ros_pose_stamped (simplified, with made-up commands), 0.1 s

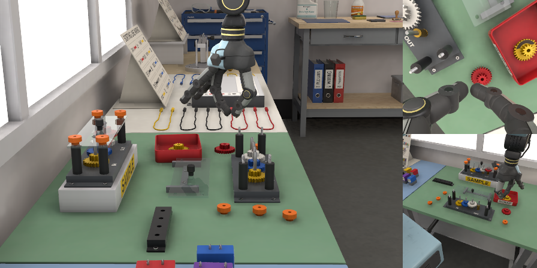R 648 -72 130, 2 0 -100, 97 -25 2, 2, tips 0 -15 176, 30 124 157, 0 11 178, -30 124 157. Base. Camera 284 1317 462, 29 -92 -27, -95 -30 -1
pose: {position: {x: 0.6485, y: -0.0715, z: 0.1302}, orientation: {x: 0.791, y: 0.612, z: 0.008, w: 0.009}}
gripper: {position: 0.0019}
thumb: {thumb_x: 0.0000, thumb_y: -0.0146, thumb_z: 0.1759}
index: {index_x: 0.0303, index_y: 0.1242, index_z: 0.1573}
middle: {middle_x: 0.0000, middle_y: 0.0107, middle_z: 0.1781}
ring: {ring_x: -0.0303, ring_y: 0.1245, ring_z: 0.1572}
base: {forward: 0.0000, left: 0.0000, turn_left: 0.000}

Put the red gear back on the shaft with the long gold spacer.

pose: {position: {x: 0.6604, y: -0.0873, z: 0.1221}, orientation: {x: 0.833, y: 0.553, z: 0.007, w: 0.010}}
gripper: {position: 0.0219}
thumb: {thumb_x: 0.0000, thumb_y: -0.0248, thumb_z: 0.1759}
index: {index_x: 0.0303, index_y: 0.1246, index_z: 0.1567}
middle: {middle_x: 0.0000, middle_y: 0.0228, middle_z: 0.1780}
ring: {ring_x: -0.0303, ring_y: 0.1248, ring_z: 0.1569}
base: {forward: 0.0001, left: 0.0000, turn_left: 0.000}
